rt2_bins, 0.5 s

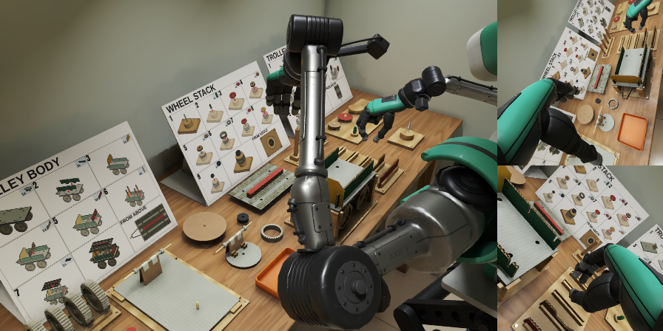R 490 -144 153, 11 7 -99, 82 55 13, 14, tips 15 32 124, 24 62 125, 6 62 125, -10 40 66, -22 39 59. L 321 310 414, 0 0 -100, -87 50 0, 96, tips 15 12 123, 21 -106 124, 4 -106 125, -13 -107 122, -28 -104 102. Base. Camera -204 829 812, 66 -51 -55, -61 -79 1

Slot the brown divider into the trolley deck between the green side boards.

0 133 88 79 130 127 68 216 128 128 128 128 128 128 128 128 128 128 128 128 128 128 128 128 128 128 128 128 128 0 128 128 128 128 128 128 128 128 128 128 128 128 128 128 128 128 128 128
